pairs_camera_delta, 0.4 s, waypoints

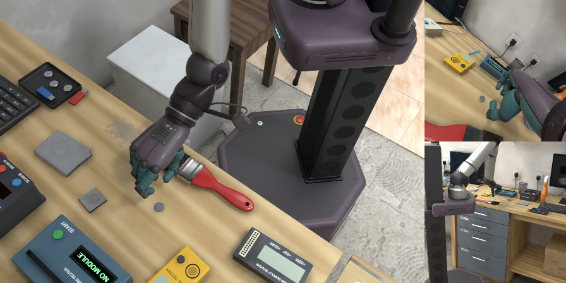R -103 87 763, -20 75 63, -57 43 -70, 18, tips 17 23 106, 17 67 108, 6 44 74, -10 40 66, -21 39 59. Camera 719, 1 -59 -81

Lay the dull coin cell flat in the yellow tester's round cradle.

position x=-4 y=+33 z=+28 rotation rx=+12.9 ry=+8.2 rz=-5.8 grip=-5 thumb thumb_x=+0 thumb_y=+4 thumb_z=+0 index index_x=+1 index_y=-4 index_z=-1 middle middle_x=+0 middle_y=+0 middle_z=-2 ring ring_x=+0 ring_y=-1 ring_z=+0 little little_x=+0 little_y=+0 little_z=-1
